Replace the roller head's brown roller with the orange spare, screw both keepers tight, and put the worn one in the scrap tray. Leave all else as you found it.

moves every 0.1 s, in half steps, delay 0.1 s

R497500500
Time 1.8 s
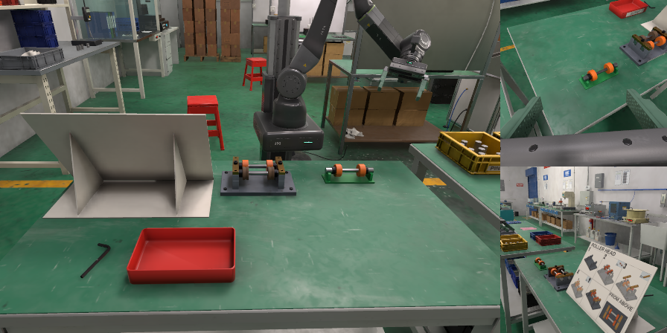C527 R629567511459558430410487542110e588473574

R498490497
R496476495498498501500
R490462483497496502500
R481450464495494504500
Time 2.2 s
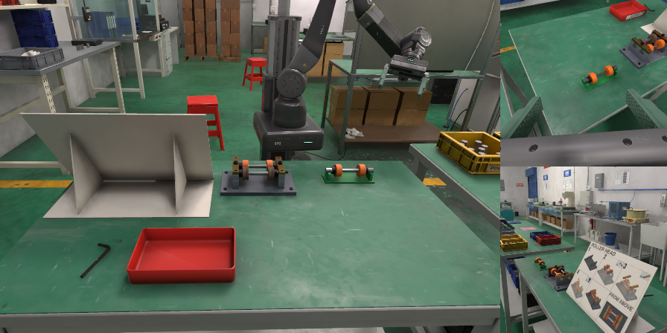C527 R628562509459557429410486541110e585472574

R469450441493490508500
R459456421492488509500
R454470407490486510500
R452480401490486510500
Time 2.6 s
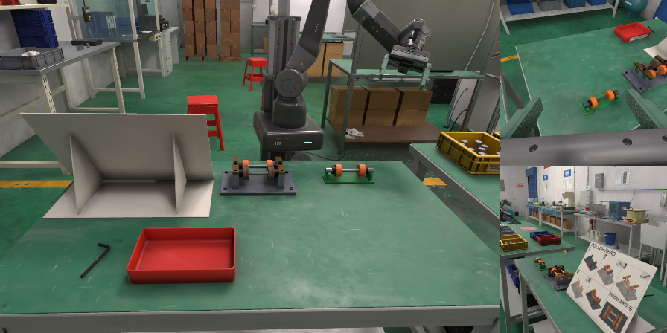C527 R620553493462551423408483534110e577470571

R455494409490488510500
R461504420492488509500
R472512441493490508500
R481516464495494504500
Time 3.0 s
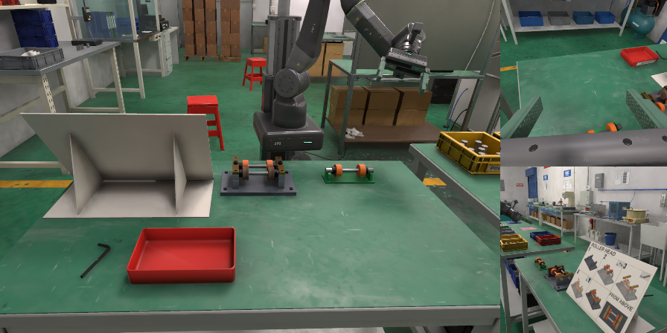C527 R612553475465544417406478528110e576470565

R491514484
R496506495497498500500
hold
R498500501500500500500
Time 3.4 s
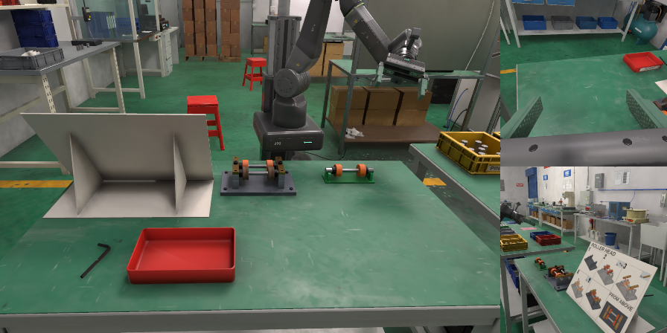C527 R611555473467542416406478526110e576471563

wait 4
R496498501
hold
hold
hold
R498494501
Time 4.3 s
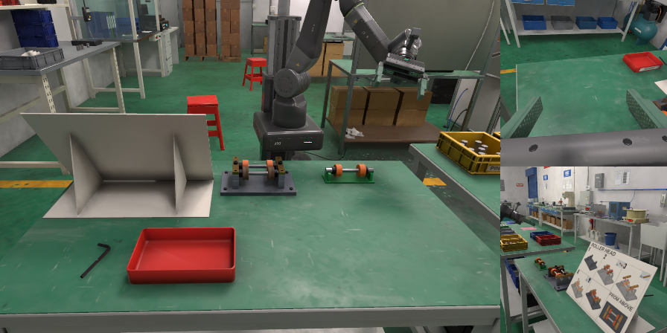C527 R611555473467542416406478526110e576471563

R498482501e498484501
R497468500e500466500
R497456500e498456501
R498448501e494456505
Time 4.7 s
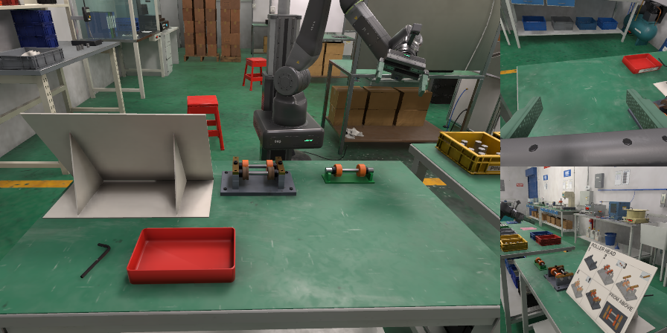C527 R611550473467542416406478526110e576465564

R498450501e495458504
R498458501e500460500
R497460500e500460500
R498460501e500460500
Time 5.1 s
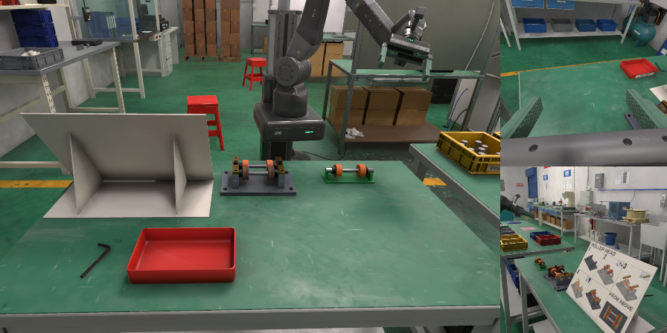C527 R611540473467542416406478526110e575456564

R498462501e502460499
R498460501e502460499
R497464500e503460498
R497476500e506468495
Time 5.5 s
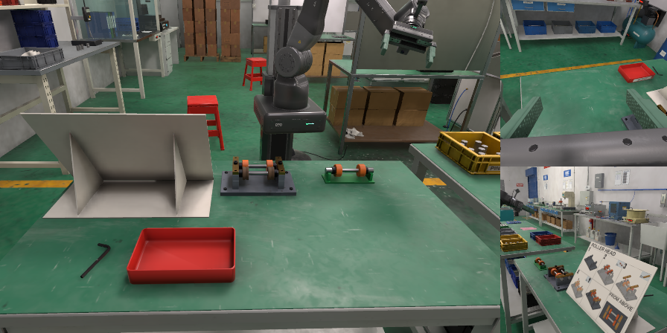C527 R611531473467542416406478526110e576447564

hold
hold
hold
hold
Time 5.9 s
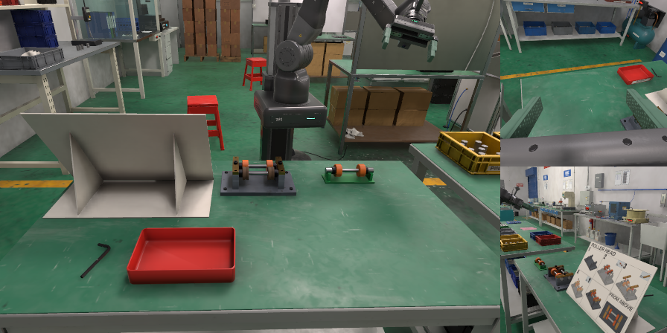C527 R611530473466542416406478526110e576445563

hold
B500499500
B500494500
B500486500
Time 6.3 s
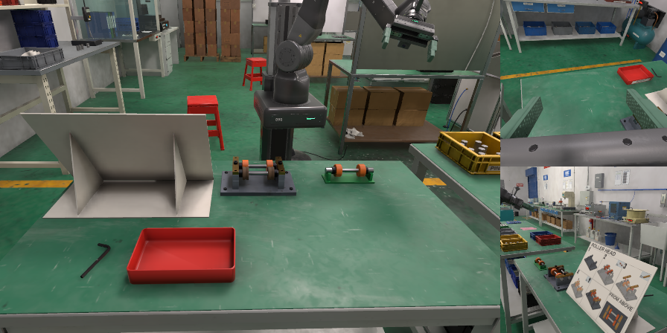C527 R611530473466542416406478526110e575445563

B501477500
B501469500
B501461501
B502454501
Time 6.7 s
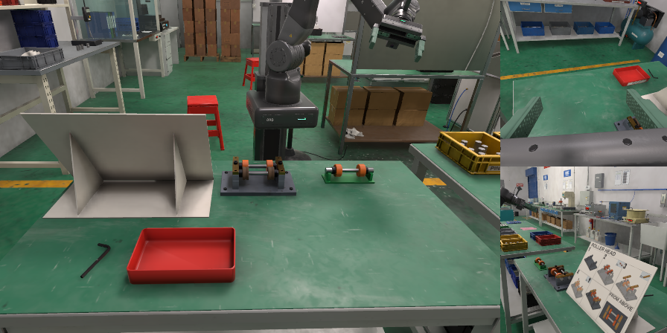C527 R597530471467542416406478526110e562445561

B502448500
B502443500
B502439501
B502435501
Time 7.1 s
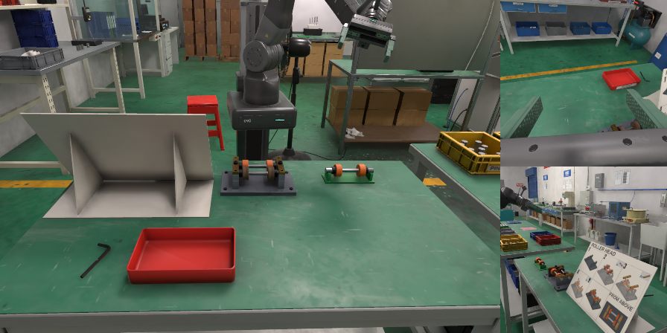C527 R573529466467542416406478526110e538445557

R498500501 B502433501
B502431500
B502430500
B503430501
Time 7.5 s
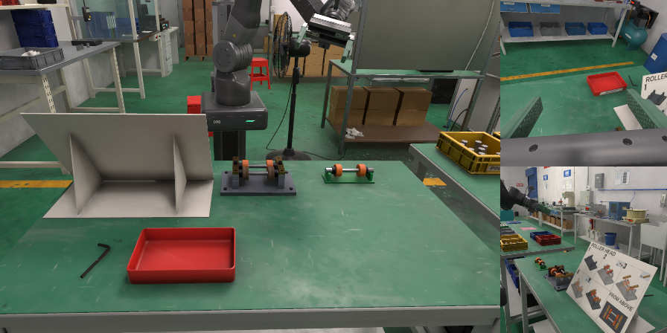C527 R544530461467542416406478526110e509445551

B503432501
B502435501
B502439500
B502443500
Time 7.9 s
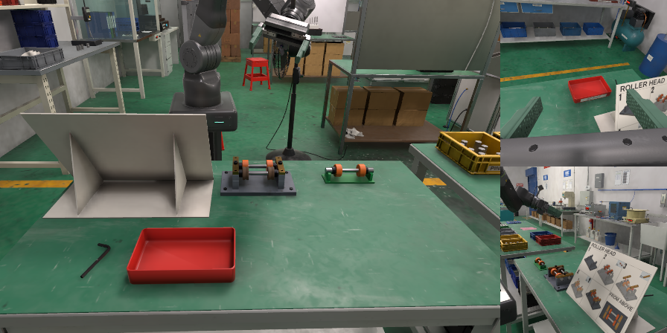C527 R515530456467542416406478526110e480445546

B502448501
B501454501
B501461500
B501469500
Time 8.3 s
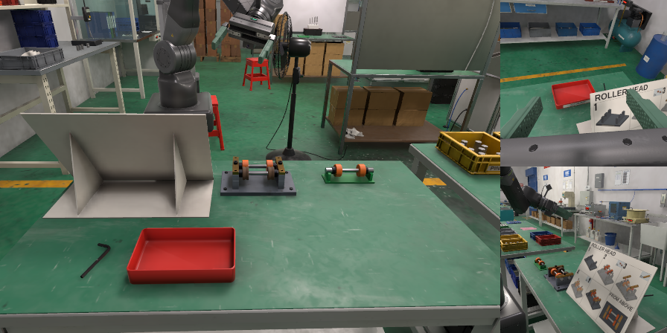C527 R495530452467542415406478526110e460445543

B501477500
B500485500
B500493500
hold
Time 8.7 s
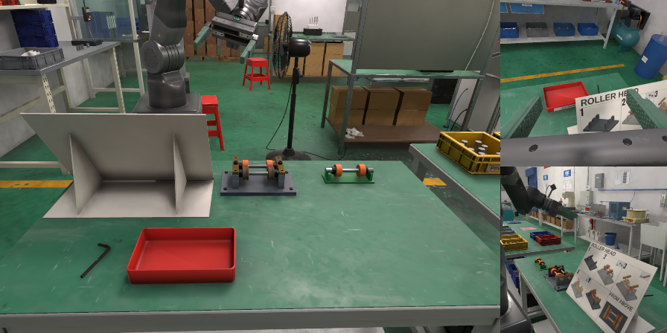C527 R488530451467542415406478526110e453445541

hold
hold
hold
R510498503498504487500
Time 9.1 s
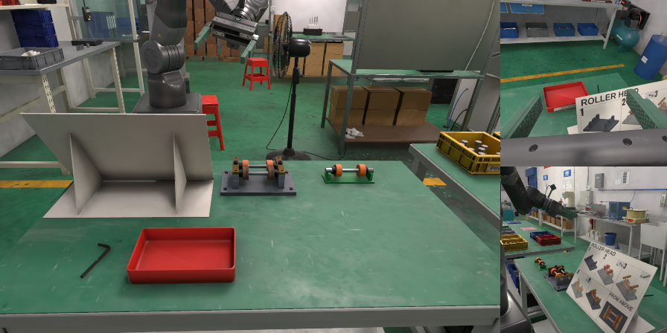C527 R488530451467542415406478526110e453445541

R525496504495512469500
R536496506490522450500
R542498506489530434500
R545500507489540421500
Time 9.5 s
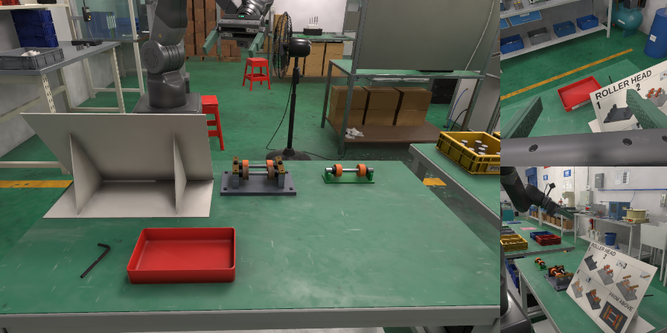C527 R496529452470548418410514541110e455445542

R545504507489548414500
R542506506490552413500
R539508506493554416500
R535512507494558418500
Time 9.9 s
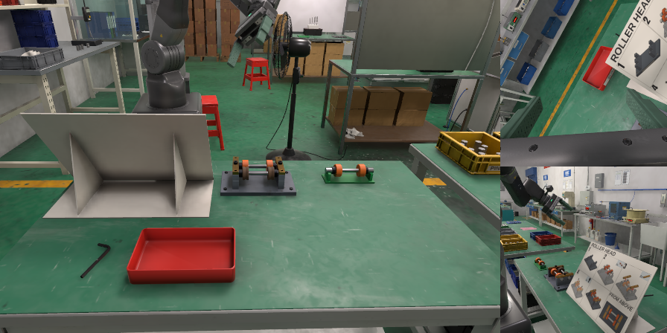C527 R506531454475561425458563565110e457446542

R535516507497562418500
R533518508499564421500
R532520509499568424500
R530524507501572427500
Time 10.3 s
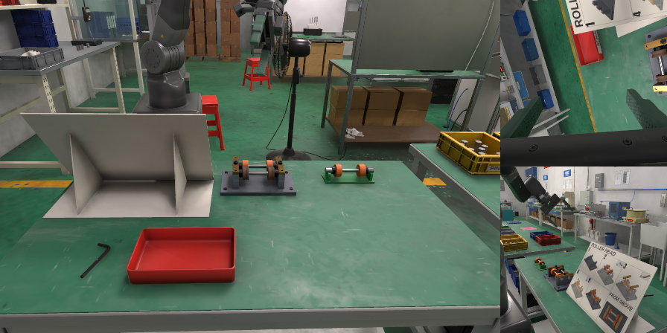C527 R514535455481573434534568566110e460447541

R528528507503574430500
R525532507505576432500
R525536507507578435500
R523540508511582440500
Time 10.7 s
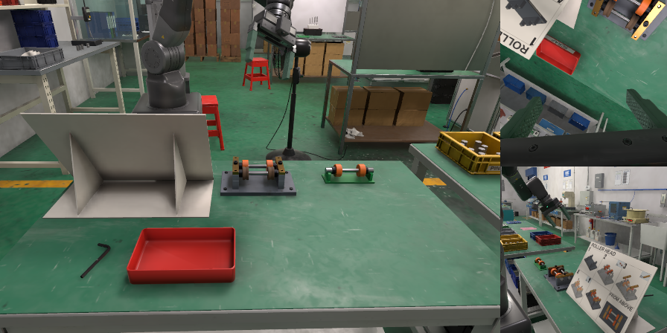C527 R520542457487584447590532529110e464449538

R523544508511584445500
R522548509511586447500
R519554509512588452500
R516558508515590457500
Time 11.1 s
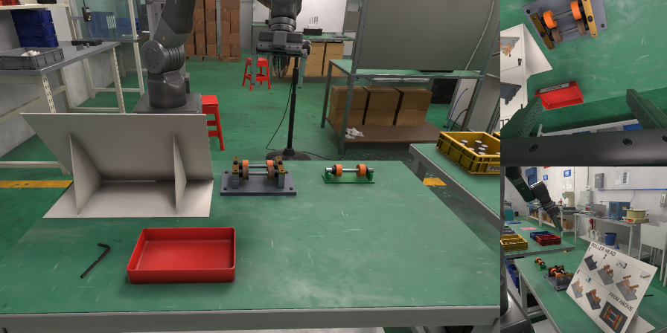C527 R525553459492592462594494466110e470453533

R516562508516592461500
R513568508517594465500
R512574509520596470500
R509580508521596475500
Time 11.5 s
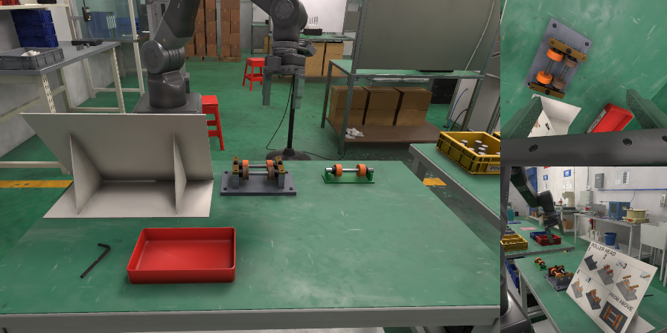C527 R529569460496598479544483412110e477459526

R508584507520596480500
R505582506519590486500
R502574506517578490500
R500556507512558493500
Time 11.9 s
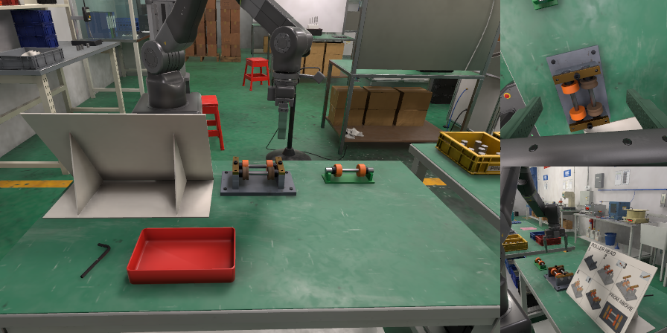C527 R530587461499600496477496403110e485468517

R498538504508538497500
R498518504504518499500
R498504501502504499500
hold
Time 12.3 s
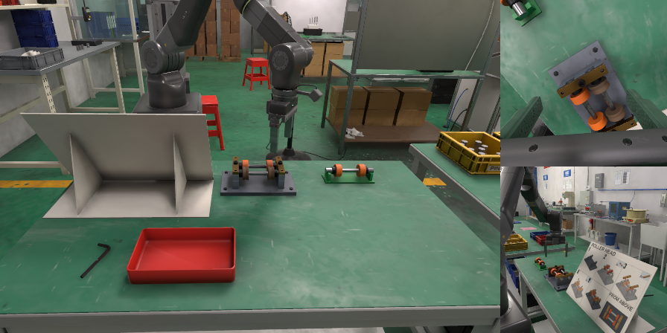C527 R531593462500600500460500408110e487471514

hold
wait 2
R498496504
hold
hold
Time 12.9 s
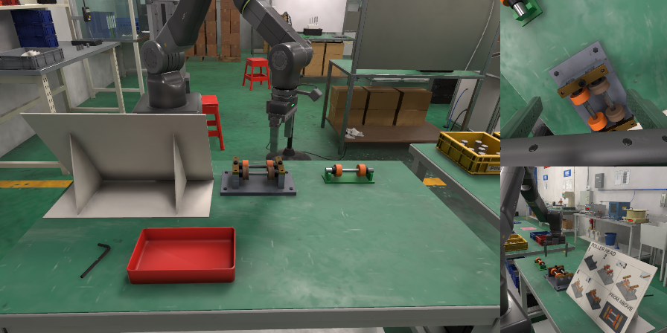C527 R530592462500600500460500408110e487471515

hold
R498514501500500500460
R500532503500500500460
R500546503500500500460
R500552503
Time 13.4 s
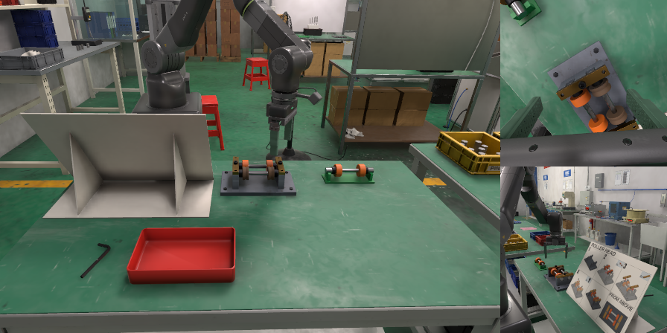C527 R531597462500600500460500408109e489474513

R498548504500500500460
R498540504499500498460
R497528502499500498460
R498518501500500500460
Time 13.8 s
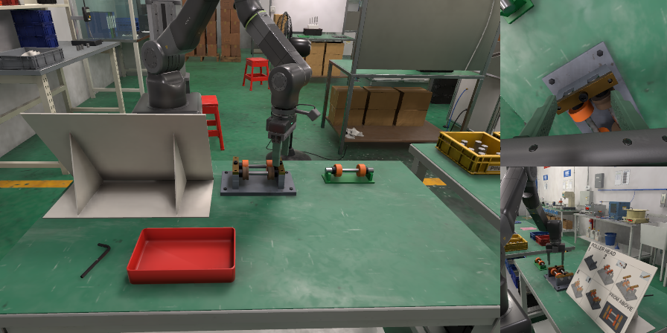C527 R531608462500600500460500408049e493479510

R498510501
hold
R498504501500500500480
hold
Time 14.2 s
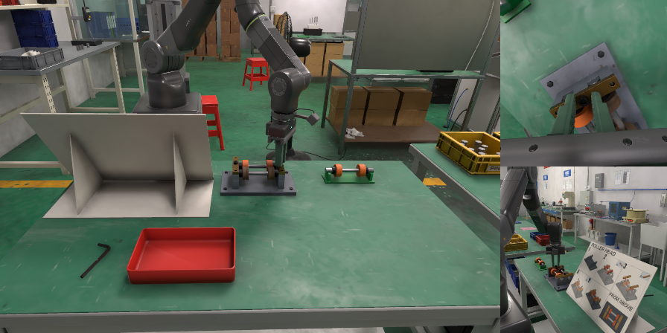C527 R531609462500600500460500408013e494479510

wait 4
R498500501
R498496501499492498500
R498496501499450498500
R498494501500406500500
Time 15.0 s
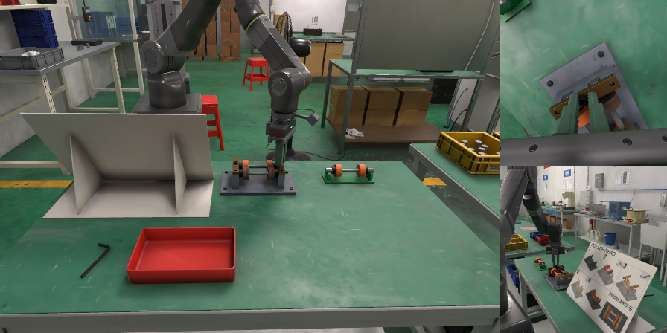C527 R531609462500600500467500405012e493479510

R498494501500386500500
R498494501500382500500
R498494501500382500500
R498494501500382500500
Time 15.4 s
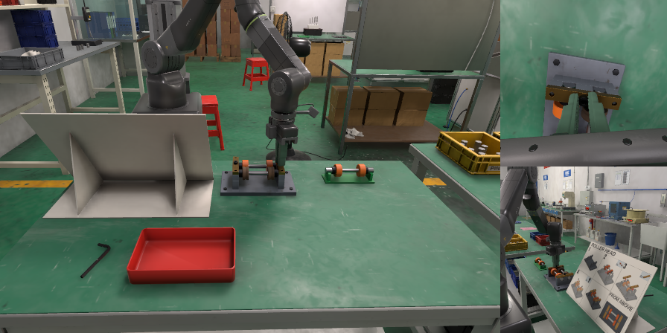C527 R531609462500600500550500413012e493479510

R498494501500382500500
R498494501500382500500
R498494501500384500500
R498494501500384500500
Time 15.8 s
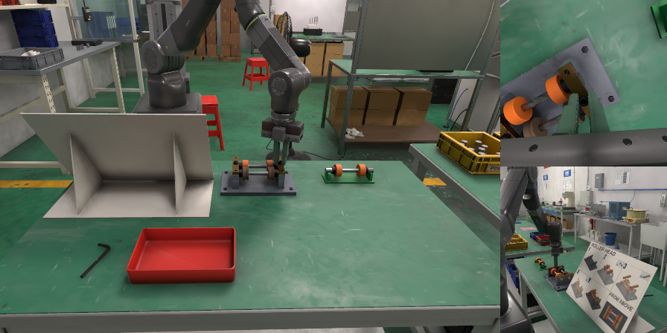C527 R531609462500600500599500485012e493479510

R498494501500382500500
R498494501500382500500
R498494501500382500500
R498494501499382498500
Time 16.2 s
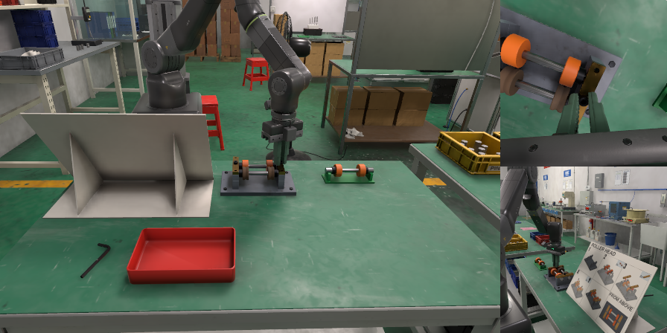C527 R531609462500600500574500568012e493479510

R498494501499382498500
R498494501500382500500
R498494501498382501500
R498496501500382500500
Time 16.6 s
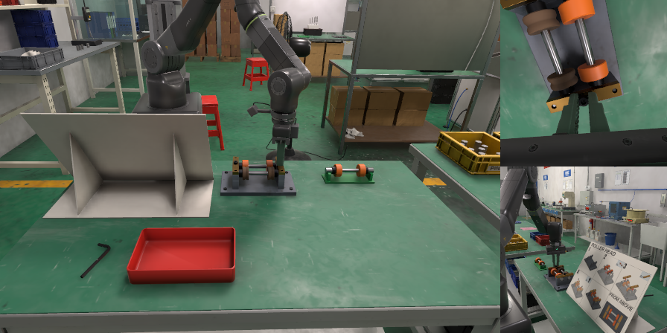C527 R531608462500600500493500600012e493479510

R498496501500382500500
R498496501499382498500
R498496501499382498500
R498496501500382500500
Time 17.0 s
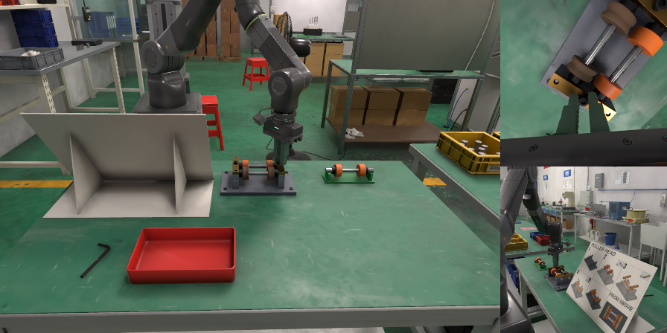C527 R531608462500600500418500557012e493479510

R498496501500382500500
R498496501499382498515
R498496501499382498508
R498496501500400500500
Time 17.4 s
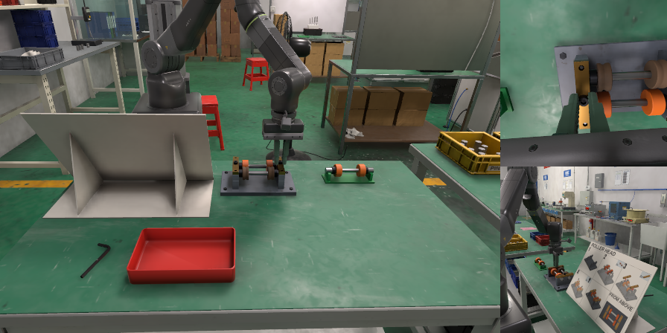C527 R531608462500600500402500482012e493479510

R498496501500482500500
R498496501499570498500
R497498502500610500500
R497498502500618500500
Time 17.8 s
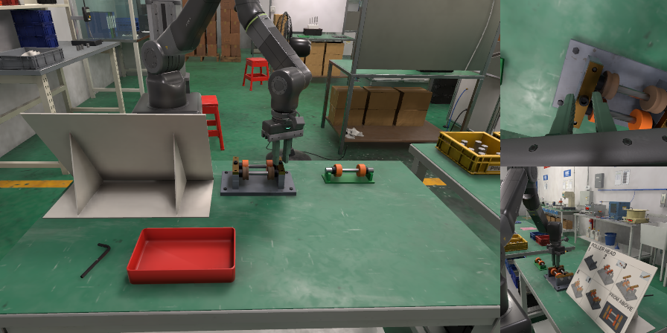C527 R531608462500600500403500477020e493479510

R498500501500618500500
R498498501500618500500
R497498502500618500500
R497498502500618500500
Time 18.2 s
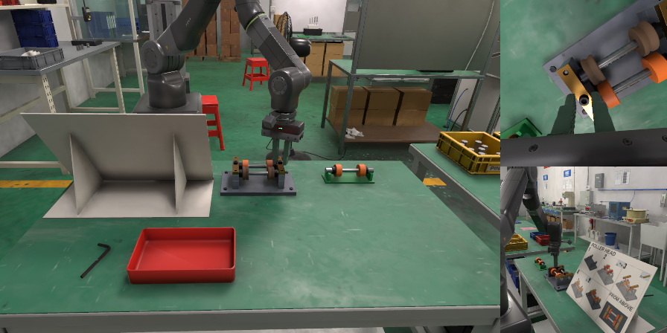C527 R531608462500600500421500562020e493479510

R498498501500618500500
R498498501500618500500
R498498501500618500500
R498498501500618500500
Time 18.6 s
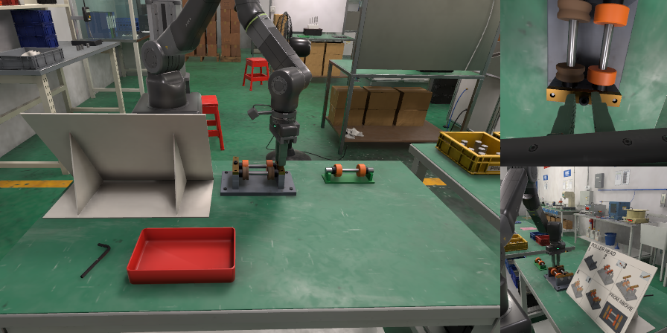C527 R531608462500600500499500600020e493479510

R498498501500618500500
R497498502499618498500
R497498502499618498500
R498498501502618499500
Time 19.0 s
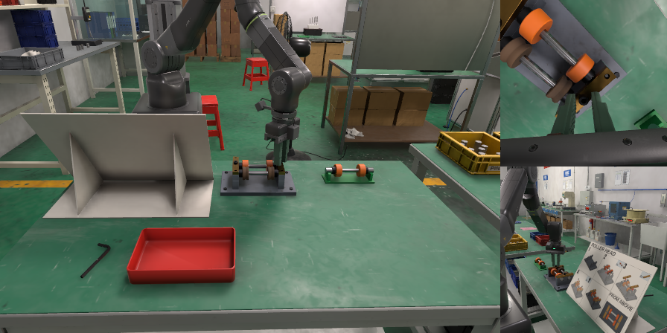C527 R531608462500600499578500563020e493479510

R498498501502618499500
R498498501500618500500
R498498501500618500500
R498498501500618500500
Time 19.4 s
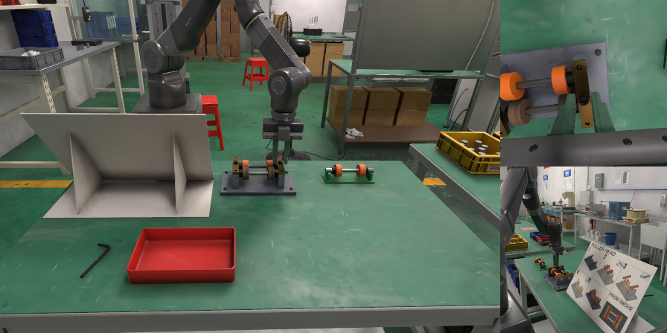C527 R531608462500600500598500478020e493479510

R497498502500616500500
R497498502500616500500
R498498501499618498500
R498498501499618498480
